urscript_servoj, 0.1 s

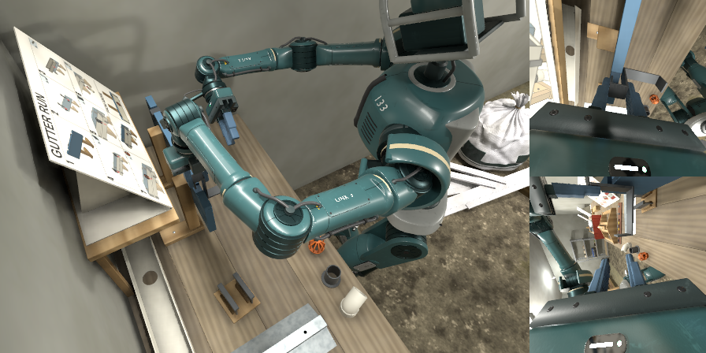R joints 77 0 -66 46 -49 91 -5, 469 120 299, -58 71 -39, 41 -16 -90, 30. L joints 112 48 -103 88 -76 94 -7, 504 277 305, 0 0 -100, -71 -71 0, 28. Torso joints 416. Base. Camera 202 747 1043, 16 -57 -80, -96 -28 0
servoj([1.3481, 0.0073, -1.1569, 0.8100, -0.8554, 1.5802, -0.0828]) # right
rq_move(186) # right
servoj([1.9489, 0.8425, -1.8007, 1.5307, -1.3223, 1.6359, -0.1174]) # left
rq_move(190) # left
set_torso([0.416])
set_base([0.000, 0.000, 0.0000])

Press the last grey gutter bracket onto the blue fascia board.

servoj([1.3483, 0.0071, -1.1570, 0.8109, -0.8557, 1.5794, -0.0819]) # right
servoj([1.9426, 0.8689, -1.7916, 1.5554, -1.3357, 1.5953, -0.1168]) # left
rq_move(254) # left
